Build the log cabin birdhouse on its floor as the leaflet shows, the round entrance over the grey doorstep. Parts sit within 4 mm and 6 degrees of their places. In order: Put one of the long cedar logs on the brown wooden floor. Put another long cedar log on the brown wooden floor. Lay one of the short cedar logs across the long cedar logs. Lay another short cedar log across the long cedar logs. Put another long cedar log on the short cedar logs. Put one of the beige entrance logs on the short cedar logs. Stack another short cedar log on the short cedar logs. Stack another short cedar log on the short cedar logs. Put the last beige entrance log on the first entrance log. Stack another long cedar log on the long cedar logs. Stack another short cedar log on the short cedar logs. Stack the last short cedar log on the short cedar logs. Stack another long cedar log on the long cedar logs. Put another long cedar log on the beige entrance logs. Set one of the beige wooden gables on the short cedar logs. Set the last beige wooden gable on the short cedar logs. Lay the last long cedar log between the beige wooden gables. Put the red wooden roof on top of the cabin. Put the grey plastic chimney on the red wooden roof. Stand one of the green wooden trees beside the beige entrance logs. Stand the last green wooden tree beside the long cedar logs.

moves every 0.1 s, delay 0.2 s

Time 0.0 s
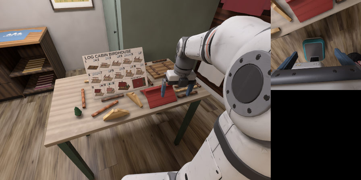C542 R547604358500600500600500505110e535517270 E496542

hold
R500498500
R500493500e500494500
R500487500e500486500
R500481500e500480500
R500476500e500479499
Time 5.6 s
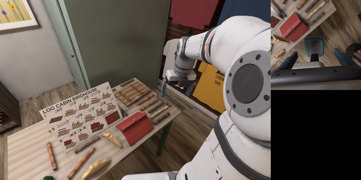C542 R547604358500600500600500505110e535517269 E496542

R499500501500499500500 B544507617
B545509622
R499500499 B547512621
B545512613
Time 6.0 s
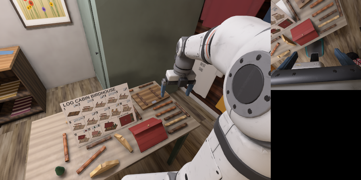C542 R546604358500600500600500506110e535517268 E496542

B537508600
B532511584
R503498497 B529517549
B521517533
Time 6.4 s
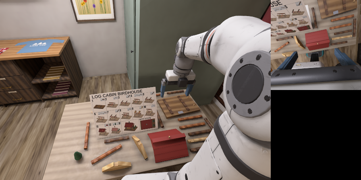C541 R546604358500600500600500506110e534517269 E496542

R501500500500501500500 B511516520
B505518501
hold
hold
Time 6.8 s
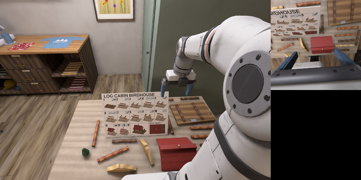C542 R546604358500600500600500505110e534517270 E496542

hold
hold
hold
R500500500
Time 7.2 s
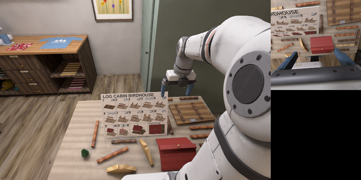C542 R547604358500600500600500505110e534517270 E496542

hold
hold
hold
R494500500500500500460 B500500500
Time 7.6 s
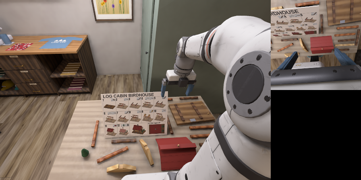C542 R547604358500600500600500505110e535517270 E496542

R487501500
R473511500
R461523500500500500510
R453532501
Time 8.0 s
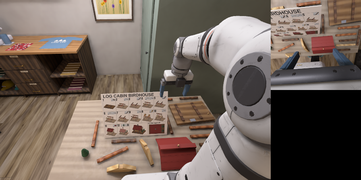C542 R543604358500600500600500505096e534517270 E496542

R450535501500500500460
R449536499500500501460
R449536497500500501460
R450537497500500501460
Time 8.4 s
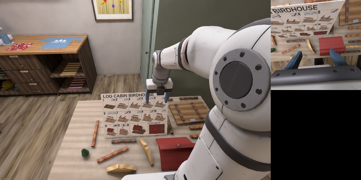C542 R524618358501600500600499505078e533517275 E496542

R450537499501500501463
R450537500
R449535500
R448535498
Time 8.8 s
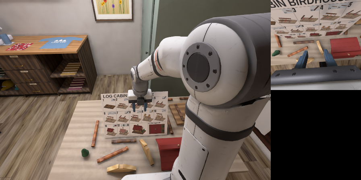C542 R503633358501600500600499505042e528519285 E496542

R447536496
R448537497
R449536499
R450536499
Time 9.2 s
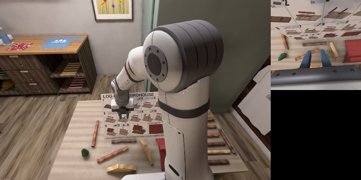C542 R481648357501600500600499505027e517523298 E496542

R449537499
R448538500
R448538500
R448537499
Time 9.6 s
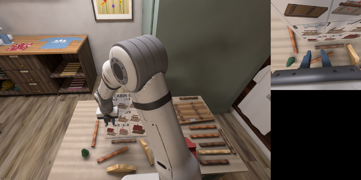C542 R460663356501600500600499505027e501532308 E496542

R450535498
R457531498
R468526499
R480518500
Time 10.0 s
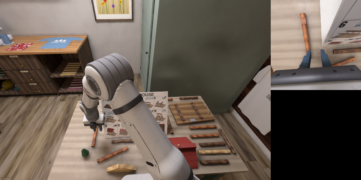C542 R439678356501600500600499505027e484546315 E496542

R489511500
R495505500
R498502500500500500500
R500500500
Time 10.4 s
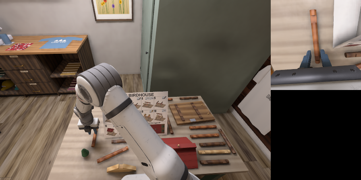C542 R432685356500600500600500505027e476554317 E496542

hold
hold
hold
R502505502500500500497
R503510503
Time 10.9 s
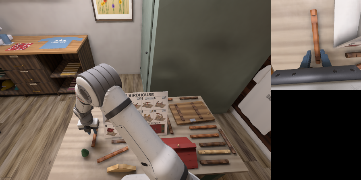C542 R431686356500600500600500505027e475554317 E496542

R503516503499500500507
R501519502
R500518501
R500515500
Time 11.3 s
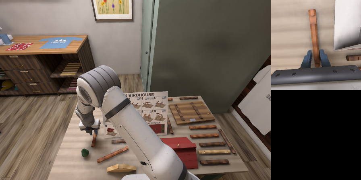C542 R432690357500600500600500505024e474557319 E496542

R500511500
R500507501501500500485
R499503501
hold
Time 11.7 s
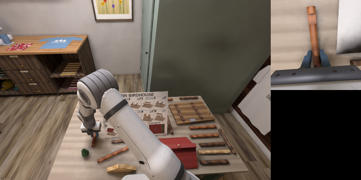C542 R432696357500600500600500505024e472561322 E496542

hold
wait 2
R501498500
R501491499
R500480499
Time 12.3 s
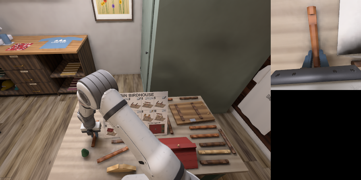C542 R432697357500600500600500505019e472562322 E496542

R500461500500501500500
R501445501499503500500
R501436501499506500500
R500434500500507500500
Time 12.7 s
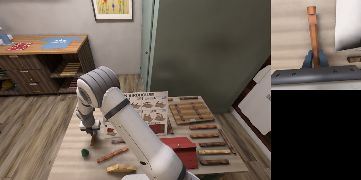C542 R432689357500600500600500505019e475556319 E496542

R499434500500508500500
R500434499500509500500
R501436498500509500500
R501437498500509499500
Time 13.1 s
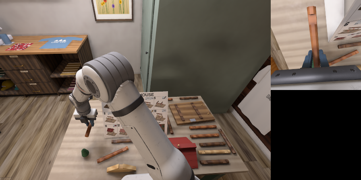C542 R432661357500600500600500495019e485542310 E496542

R503442501499509499500
R506448506499509500500
R512457512500508500500
R517464517500507500500
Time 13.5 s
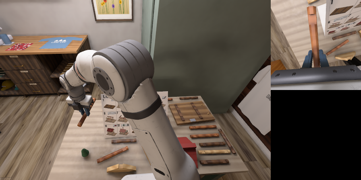C542 R433635357500600500598500482019e494532302 E496542

R523472522500508500500
R528480527500508500500
R534490534500509499500
R540498539500510499500
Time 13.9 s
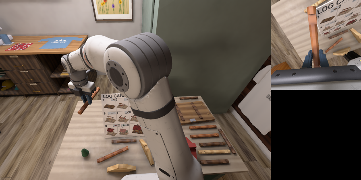C542 R440619363500600500596500471019e501529301 E496542

R544505542500511500500
R546508543500511500500
R547509545501512500500
R546509547501512499500
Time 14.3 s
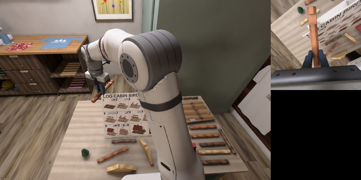C542 R456617379500600499590500457019e507529306 E496542

R545509547501512499500
R545509546500512500500
R545511543500513500500
R547514540501513500500
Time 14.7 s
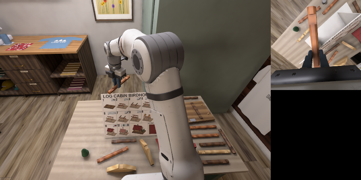C542 R475621398500600500582500442019e512534317 E496542

R550518534501512499500
R554521528501512499500
R556524521501512500500
R557526514500512500500
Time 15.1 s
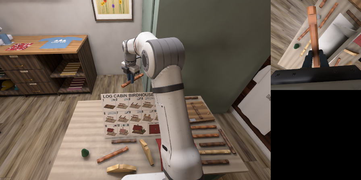C542 R495627414500600499570500428019e518540329 E496542

R556528507500512500500
R556530503500512499500
R556531500500511499500
R556532499500511500500
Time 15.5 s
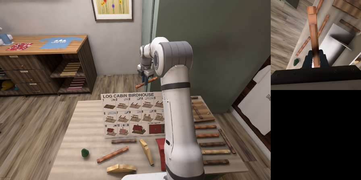C542 R519638421499600500556500417019e528544335 E496542

R556534498501511500500
R556534498501511499500
R556533497500511499500
R556532497500510500500
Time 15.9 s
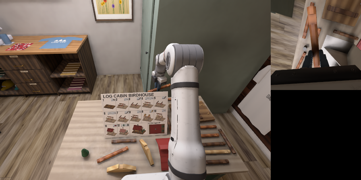C542 R543652421499600500542500409019e538548339 E496542

R557532497500510500500
R557532496500509499500
R556533496500509499500
R552532497500508500500
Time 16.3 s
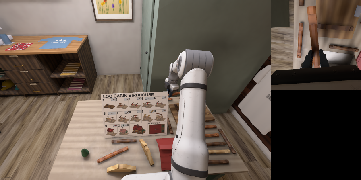C542 R566666419499600500527500404019e551555344 E496542

R545528497501507500500
R537523497501505499500
R524517497500503499500
R513512499500502500500
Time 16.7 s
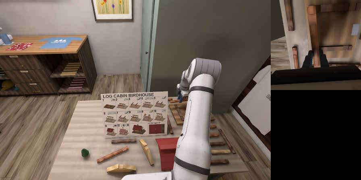C542 R588679418499600500516500401019e563565347 E496542

R505506500
R502501500
hold
hold
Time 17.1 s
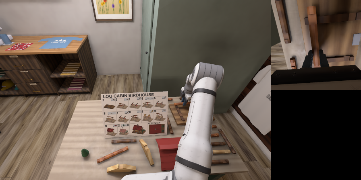C542 R595685417499600500512500401019e568570348 E496542

R499506499
R498511499
R498512499
R499509500500500499500
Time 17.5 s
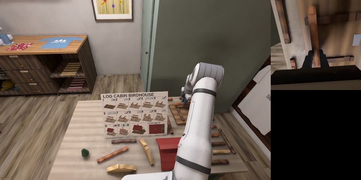C542 R595685417500600500512500401019e568570348 E496542

R500507500
R500505501
R501504501
R500505501
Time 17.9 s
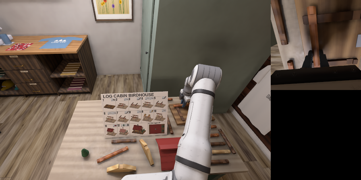C542 R595690417500600500512500401019e568572350 E496542

hold
hold
R499500500
R499495500
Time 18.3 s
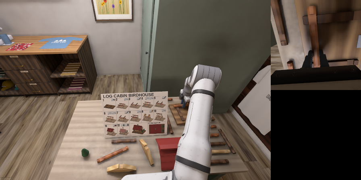C542 R595690417501600500512500401019e568573350 E496542

hold
hold
R500502501
R500503501
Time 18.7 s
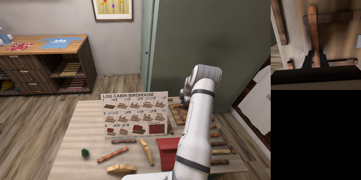C542 R595690417500600500512500401019e568572350 E496542

R500504500
R500505500
hold
hold
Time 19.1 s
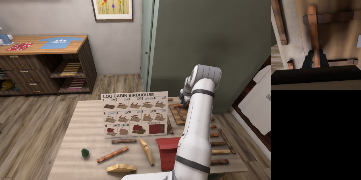C542 R595690417500600500512500401019e568573350 E496542

hold
hold
R500500500
hold
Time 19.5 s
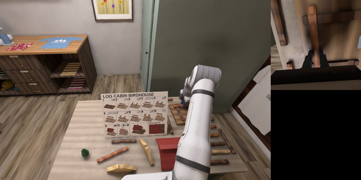C542 R595691417500600500512500401019e568573350 E496542

hold
hold
R500500500500500500514
R500500500500500500509
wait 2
R500497500500500500508
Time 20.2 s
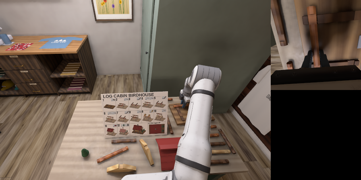C542 R595691417500600500512500401025e568573350 E496542

R500491500
R496484502
R486480505500501500500
R475481511
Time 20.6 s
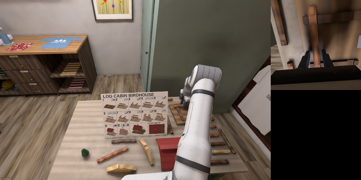C542 R595689417500600500512500401036e568572349 E496542

R463489517500502500500
R454498523500502500500
R449506526500502500500
R449509526500503501500
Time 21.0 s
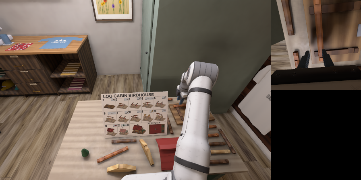C542 R586683422500600500511500401036e562569350 E496542

R451510525500503501500
R456509522500502500500
R462509518501502500500
R471509514
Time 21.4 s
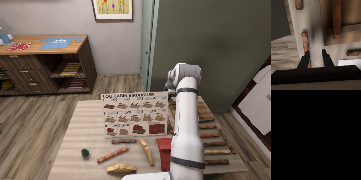C542 R565686432500600499507499400036e551576356 E496542

R482508509
R491506505
R496503502
hold
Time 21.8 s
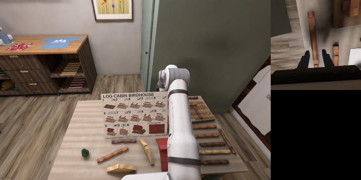C542 R552689439500600500505500400036e544582360 E496542

hold
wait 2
R502504500
R503509501500501500500
R502513501
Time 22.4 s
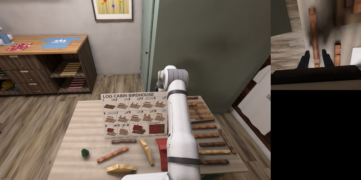C542 R551690439500600500505500400036e543583360 E496542

R501513500
R500511499
R500508500500500500473
hold
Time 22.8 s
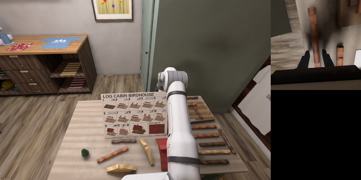C542 R552695439500600500504500400036e544586361 E496542

hold
hold
hold
hold
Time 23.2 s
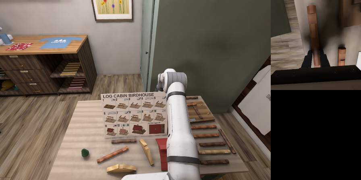C542 R552697440500600500504500400019e544588362 E496542

R500498500
R500491500
R501482500
R507474494500499500500
R515472485
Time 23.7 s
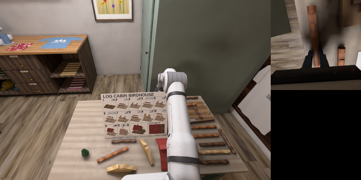C542 R552696440500600500504500400019e544587361 E496542

R525476473500499500500
R534482462499499500500
R540489456499498500500
R543495454500498500500
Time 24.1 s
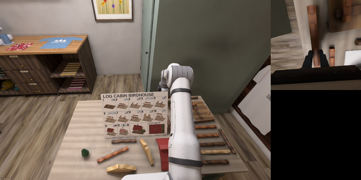C542 R558686434500600500505500400019e547575357 E496542

R544499453500498500500
R544500453499497500500
R544501453
R543501455499498499500
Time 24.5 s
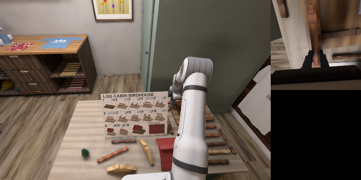C542 R575683415500600501508501400019e557562347 E496542

R538501460500498499500
R530502467
R520504478
R511505488499500500500
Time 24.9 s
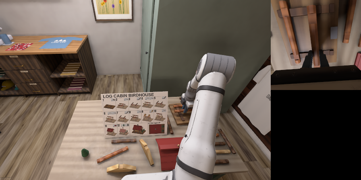C542 R592683396500600500512500401019e567556339 E496542

R505503495
hold
hold
hold
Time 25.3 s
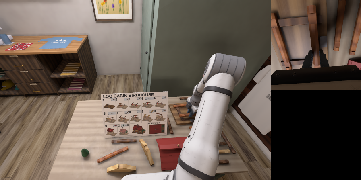C542 R598685390500600500512500401019e571555336 E496542

R499506500
R500511500
R500511500
R500508500
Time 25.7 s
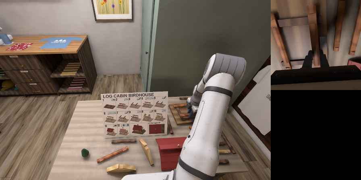C542 R598686390500600500512500401019e571556337 E496542

R500506500
R500505500
R500504500
R500504500
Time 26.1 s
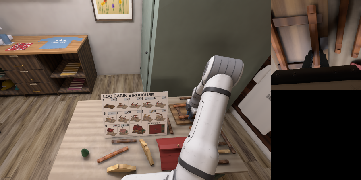C542 R598690390500600500512500401019e572558338 E496542

hold
hold
hold
R500500500500500500514
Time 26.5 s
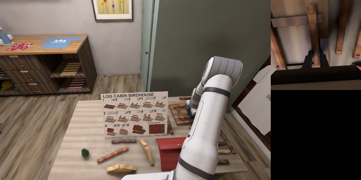C542 R598691390500600500512500401019e572559339 E496542

R500500500500500500509
hold
hold
R500495500500500500508
R500486499
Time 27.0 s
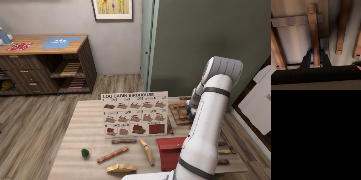C542 R598691390500600500512500401028e572559339 E496542

R502480491
R505479477
R507485461500501500500
R509493447500502500500
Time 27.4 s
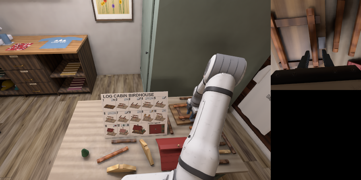C542 R599686387500600500512500401036e571556336 E496542

R511500437500503500500
R513504433500503500500
R513506433500503500500
R512507433
